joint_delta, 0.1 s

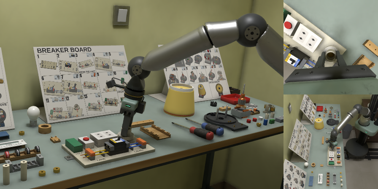R joints 0 49 -7 73 6 51 0, 702 -48 43, 13 -2 -99, -14 -99 0, 35. Torso joints 446. Camera 601 1122 500, 5 -96 -27, -99 -7 9

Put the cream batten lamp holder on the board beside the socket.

R500507500499500497501466
